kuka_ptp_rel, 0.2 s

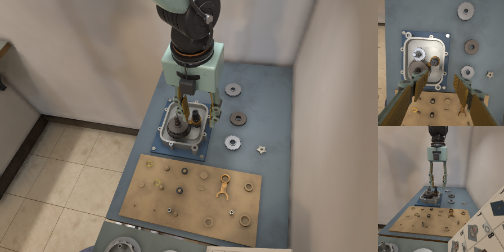R joints 34 36 114 0 30 -30, 603 -390 138, 0 1 -100, -8 -100 -1, 70. Torso joints 155. Camera 213 -510 733, 50 20 -84, 23 -97 -10

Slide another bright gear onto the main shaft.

PTP_REL {A1 1.88, A2 1.03, A3 -1.41, A4 0.88, A5 0.27, A6 -9.78}
GRIP(69.4)
